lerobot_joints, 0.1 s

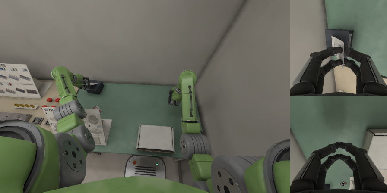R joints -3 -17 70 61 63 -145 -117, 498 -155 1045, 6 9 -99, -100 2 -5, 0, tips 18 -3 146, 18 7 146, -18 6 146, -18 -3 146. L joints 37 31 32 32 45 -88 -19, 647 526 1007, 47 -5 -88, -88 9 -47, 0, tips 19 12 145, 18 2 137, -18 4 137, -18 16 144. Torso joints 845. Base. Head 4 56. Camera 105 7 1680, 55 4 -83, 7 -100 0
{"right_j1.pos": -2.8, "right_j2.pos": -16.7, "right_j3.pos": 70.4, "right_j4.pos": 61.1, "right_j5.pos": 62.6, "right_j6.pos": -144.6, "right_j7.pos": -116.6, "right_grip.pos": 0, "right_thumb_x.pos": 18.5, "right_thumb_y.pos": -2.6, "right_thumb_z.pos": 145.6, "right_index_x.pos": 18.4, "right_index_y.pos": 6.7, "right_index_z.pos": 146.1, "right_middle_x.pos": -18.4, "right_middle_y.pos": 6.1, "right_middle_z.pos": 145.7, "right_ring_x.pos": -18.4, "right_ring_y.pos": -3.2, "right_ring_z.pos": 146.1, "left_j1.pos": 37.1, "left_j2.pos": 31.2, "left_j3.pos": 31.7, "left_j4.pos": 31.6, "left_j5.pos": 45.2, "left_j6.pos": -87.8, "left_j7.pos": -19.2, "left_grip.pos": 0, "left_thumb_x.pos": 19.0, "left_thumb_y.pos": 12.4, "left_thumb_z.pos": 145.2, "left_index_x.pos": 18.4, "left_index_y.pos": 1.9, "left_index_z.pos": 136.9, "left_middle_x.pos": -18.4, "left_middle_y.pos": 3.7, "left_middle_z.pos": 136.7, "left_ring_x.pos": -18.4, "left_ring_y.pos": 15.6, "left_ring_z.pos": 143.6, "t1.pos": 845.2, "forward.pos": 0.0, "left.pos": 0.0, "turn_left.pos": 0.0, "pan.pos": 4.0, "tilt.pos": 56.1}

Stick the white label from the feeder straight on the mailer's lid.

{"right_j1.pos": -2.8, "right_j2.pos": -16.7, "right_j3.pos": 70.4, "right_j4.pos": 61.2, "right_j5.pos": 62.6, "right_j6.pos": -144.6, "right_j7.pos": -116.6, "right_grip.pos": 0, "right_thumb_x.pos": 18.5, "right_thumb_y.pos": 21.7, "right_thumb_z.pos": 129.6, "right_index_x.pos": 18.4, "right_index_y.pos": -28.7, "right_index_z.pos": 121.5, "right_middle_x.pos": -18.4, "right_middle_y.pos": -28.1, "right_middle_z.pos": 121.4, "right_ring_x.pos": -18.4, "right_ring_y.pos": 32.3, "right_ring_z.pos": 119.8, "left_j1.pos": 37.7, "left_j2.pos": 29.4, "left_j3.pos": 34.9, "left_j4.pos": 32.8, "left_j5.pos": 47.2, "left_j6.pos": -90.5, "left_j7.pos": -17.8, "left_grip.pos": 0, "left_thumb_x.pos": 19.0, "left_thumb_y.pos": 2.3, "left_thumb_z.pos": 140.7, "left_index_x.pos": 18.4, "left_index_y.pos": 7.9, "left_index_z.pos": 134.0, "left_middle_x.pos": -18.4, "left_middle_y.pos": 8.7, "left_middle_z.pos": 133.4, "left_ring_x.pos": -18.4, "left_ring_y.pos": 10.9, "left_ring_z.pos": 141.7, "t1.pos": 845.2, "forward.pos": 0.1, "left.pos": 0.0, "turn_left.pos": 0.0, "pan.pos": 3.9, "tilt.pos": 56.1}
